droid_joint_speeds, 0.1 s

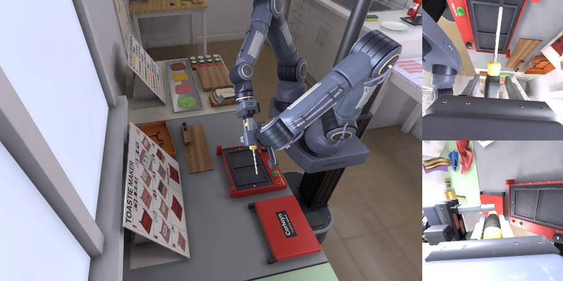R joints -33 37 9 97 26 33 19, 393 194 1062, 0 71 -71, 1 -71 -71, 29. L joints -12 12 -33 107 31 75 58, 389 202 1060, 1 -71 -71, 100 1 0, 56. Torso joints 524. Base. Camera 662 840 1691, -14 -71 -69, -98 20 -1

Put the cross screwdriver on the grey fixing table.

[0.00, 0.00, 0.00, 0.00, 0.00, 0.00, 0.00, 1.00, -0.01, 0.00, 0.01, 0.01, 0.00, -0.01, 0.01, 0.49, 0.000, 0.000, 0.000, 0.00]
